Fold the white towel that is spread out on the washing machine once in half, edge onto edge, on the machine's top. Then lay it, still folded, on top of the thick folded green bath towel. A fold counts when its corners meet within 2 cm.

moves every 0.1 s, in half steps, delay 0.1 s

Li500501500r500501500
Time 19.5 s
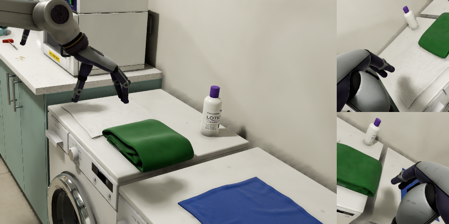C523 R465607509500600500594500534106t516488636i528615637m506616638r482616634 L400599607500600499406500466105t517512636i528385637m505384638r482384634

R498502508t500506501i499494501m500494500r501494500 L502504502t500494501i499506501m500506500r501506500
R495508518500498500500t500511501i499489501m500488500r501488500 L504508506500498500500t500489501i499511501m500512500r501512500
R491516538498496500500t500511501i499487500m500488500r501488500 L510518512500496500500t500488501i499513500m500512500r501512500
R486522560498494498500t500512500i499489500m500488500r501489500 L513530517500496500500t500488500i499511500m500512500r501512500
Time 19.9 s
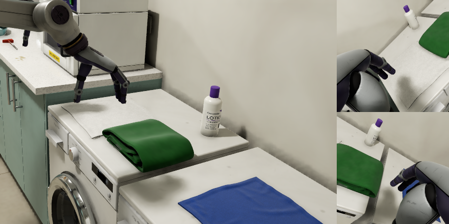C523 R464608512500600500594500535095t517496637i528607639m505608638r483608634 L401600608500600499406500465094t517504637i528393638m506392638r483392634

R483530579498494498500t500511500i499490500m500488500r501489500 L517540521500494500500t500489500i499510500m500512500r501512500
R481534589498494500500t500511500i499489500m500488500r501488500 L521544525500492500500t500489500i499512500m500512500r501512500
R478536597498492500500t500512500i499490500m500488500r501489500 L523546529500492500500t500488500i499511500m500512500r501512500
R476536595498492498500t500511500i499490500m500488500r501488500 L521546527502492500500t500489500i499511500m500512500r501512500
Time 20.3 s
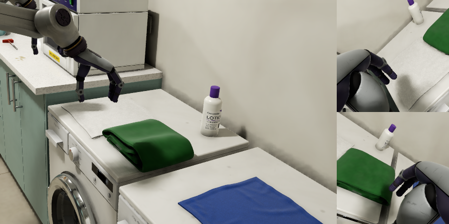C523 R459615532501600498591500540064t517511637i526591638m506591638r485592634 L406610613500600499408499460063t517489637i526410638m505409638r485409634

R476538597498492498500t500510500i499489500m500488500r501488500 L521548527502490498500t500491500i499512500m500512500r501512500
R476536599498490498500t500509500i499488500m500493500r501489500 L523548527500492498500t500491500i499510500m500507500r500505500
R476536597498490500500t500508500i499494500m500495500r500494500 L523546527500492500500t500492500m500505500r500505500
R478538597498492500500t500503500i500496500m500496500r500497500 L523548529502492500500t500497499i500504499r500503500
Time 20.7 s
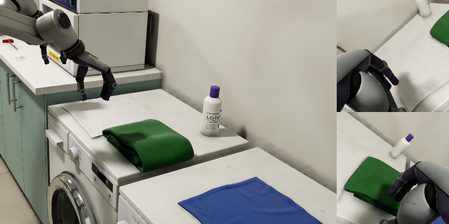C523 R454623553502600495589500547041t517522637i525579638m506580638r486579634 L411620619500600499411499454040t517478637i525422638m505420638r486419634

R478536597498492498500t500503500m500497500 L521548529502492500500t501485496i499511497m500508498
R476536597498492498500t500502499i500496499 L521546527500492500500t500500499i500501500m500501500r500502500
R478540593500492498500t500508498i500495498m500497499 L521550525500492498500t500491498i500504499m500502499
R483544581500494498500t500501500i500500499m500500499 L519552525500492498500t499505502i500494502m500498501
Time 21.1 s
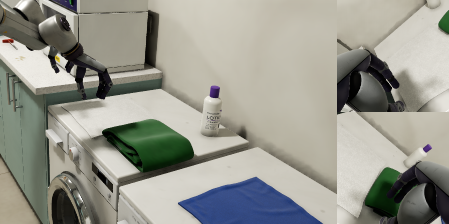C523 R450631572503600494586501551035t517525637i525576638m505577638r486578634 L415629624500600500414499450028t517470635i524427637m506424637r486422634

R490552566500494498500i500502501m500501500 L519560521i500496501
R496564546i500503501m500501501 L517568517502496500500
R501570528500498500500 L512572510
R505570514 L508570506
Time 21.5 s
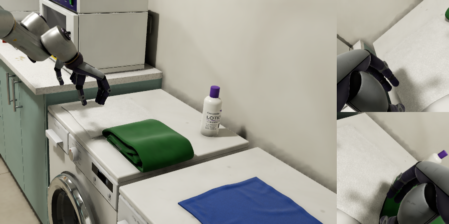C523 R448645585504600493584500554035t516526637i525577638m506577638r486578634 L419645629499600500416500446034t516474637i525423638m505423638r486422634

R506556504 L506556504
R504538502 L504538502
R502520500 L502520502
R502506500
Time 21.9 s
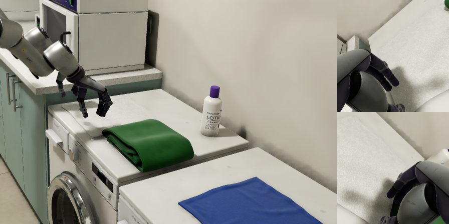C523 R449654586504600493584500554035t516526637i525577638m505577638r486578634 L420654629499600500416500446034t516474637i525423638m506423638r486422634

hold
hold
hold
R500500500 L500500500
R500506500 L500506500
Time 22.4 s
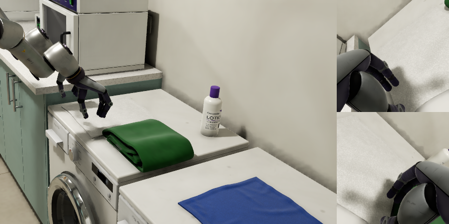C523 R449654586504600493584500554035t516526637i525577638m505577638r486578634 L420654629500600500416500446034t516474637i525423638m505423638r486422634

R498516500 L500516500
R496530502 L500528500
R496538502 L500538498
R496544502 L500542498
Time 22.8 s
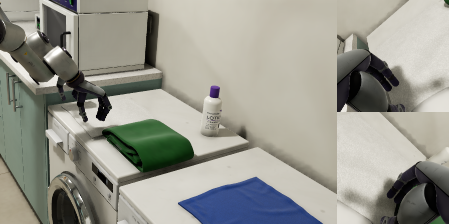C523 R448660586504600493584500554035t516526637i525577638m506577638r486578634 L420660629500600500416500446034t516474637i525423638m505423638r486422634

R496542502 L500540500498500498500
R498534502 L500534500
R500524502 L500524500
R500514500 L500514500
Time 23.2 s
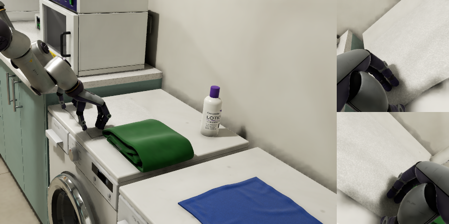C523 R448667586504600493584500554035t516526637i525577638m506577638r486578634 L420667629500600500416500446034t516474637i525423638m506423638r486422634

R500508500 L500508500
hold
hold
R500506500 L500506500m500499500
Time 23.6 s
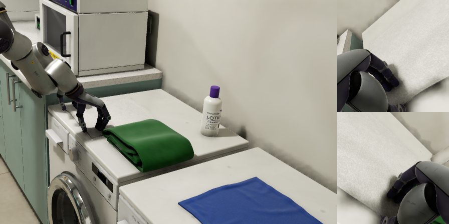C523 R448668586504600493584500554035t516526637i525577638m506577638r486578634 L420667629501600500416501446034t516474637i525423638m505424638r486422634

R500510500m500500499 L500506500500500502500
Rm500501499 Li500499500
Lm500498501
hold
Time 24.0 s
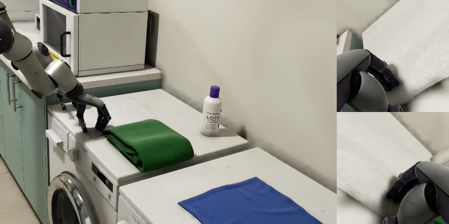C523 R448668586505600494584500554034t516526637i525576638m506577637r486578634 L420667629501600500416501446034t516474637i525424638m505424637r486422634

hold
Rt500506500i500497501m500497501r501494500 Lt500495500i500504500m500503501r500505500
R498506500 Lm500504501
Ri500496500m500496501r501494500 Lt500495500i500504500r500505500
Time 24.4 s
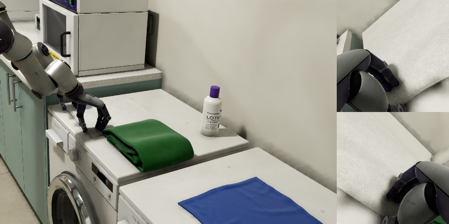C523 R448668586505600494584499554031t516528637i525576638m506576638r486575634 L420667629501600500416501446030t516472637i525425638m505425638r486425634

Rt500505500i499493500m500495500r501494500 Lt500495500i500505500m500505500r500505500
Rt500504500m500494500r501494500 Lm500505500r500505500
Rt500504500i499494500m500494500r501494500 Lt500496500i500505500m500505500r500505500
Rt500505500i499493500m500495500r501494500 Lt500496500i500505500m500505500r500505500
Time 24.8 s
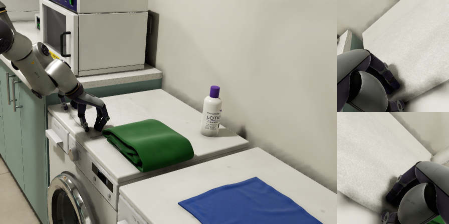C523 R448668586505600494584499554018t517535637i524569638m506569638r487567634 L420667630501600501416501446018t517466637i524430638m505431638r487432634

Rt500505500i499493500m500494500r501494500 L498506498t500495500i500505500m500504500r500505500
Rt500505500i499493500m500494500r501494500 Lt500495500i500505500m500504500r500505500
Rt500505500i499492499m500494500r501494500 Lt500495500i500505500m500504501r500505500
Rt500505500i499492499m500494500r501494500 Lt500495500i500505500m500504501r500505500
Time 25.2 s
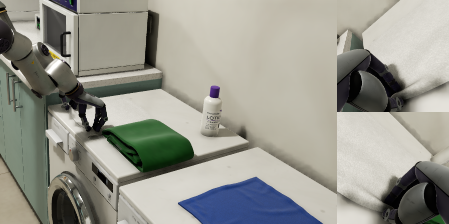C523 R448668586505600494584499554006t517540637i523562639m505562638r487559634 L420667630501600500416501446008t517461637i524436638m505437637r487438634

Rt500506499i499493499m500494499r501494500 Lt500495500i500505500m500504500r500505500
Rt500507499i500498499m500494499r500495499 Lt500495500i499505500m500505500r500506500
Rt500503499m500494499 Lt500494500i499506500m500505500r500506500
Rm500494499 Li500502499m500505500
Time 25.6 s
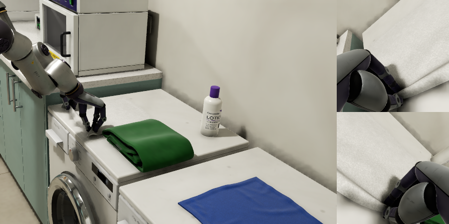C523 R448668586504600494584500554002t517541638i523561639m506558639r488553634 L420667630501600500416501446003t517459638i523439639m506440638r488445634

Rt500505499i500496499m500498499 Lt500495499i500503499m500501500r500503500
Rt501520493i499488496m500495497 Lt501479493i499514495m500507497
R500506498t504535485i498480492m500491494 Lt503464484i498523491m500511494
R500500498t505544477i498474487m500487492 L500502498t505454475i498529486m500515492
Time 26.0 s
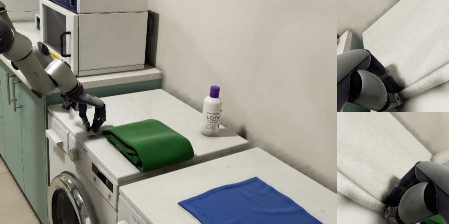C523 R448668586504600494584500554000t517542637i523559638m505558639r488553633 L420667630501600500416501446000t517458638i523441639m505441639r488447634

R502490500 L502492500
R506472504 L506474502
R510456508m500486492 L510456506
R512442508 L514440507
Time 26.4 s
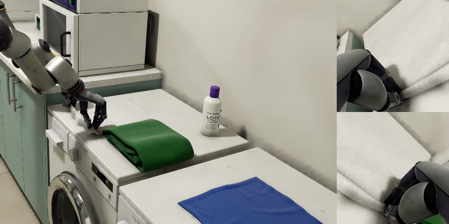C523 R449662587504600493584500554000t517543637i523559638m505558638r488553633 L422662630500600500416500446000t517457638i523441639m505442638r488447634

R512436508 L514436507
R510440510 L514440507
R510450508 L512450506
R506462506 L508464502
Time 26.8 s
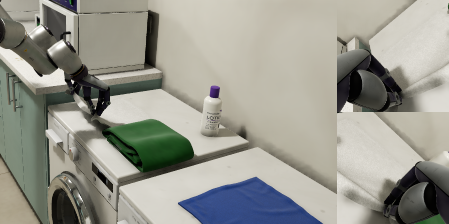C523 R451650589504600493584500554000t517543637i523559638m505558638r488553633 L425649631500600500416500446000t517456638i523441639m505442638r488447634

R504476504 L504476500
hold
L502496500
R500500500
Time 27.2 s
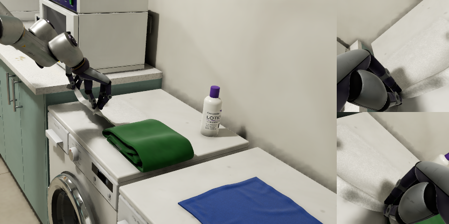C523 R452647590504600493584500554000t517543637i523559638m505558638r488553633 L425646631500600500416500446000t517456638i523441639m506442638r488447634

hold
hold
hold
hold
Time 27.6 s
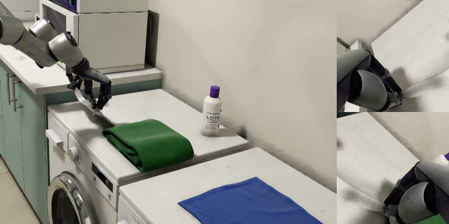C523 R452647590504600493584500554000t517543637i523559638m506558638r488553633 L425646631500600500416500446000t517456638i523441639m506442638r488447634

hold
hold
hold
hold
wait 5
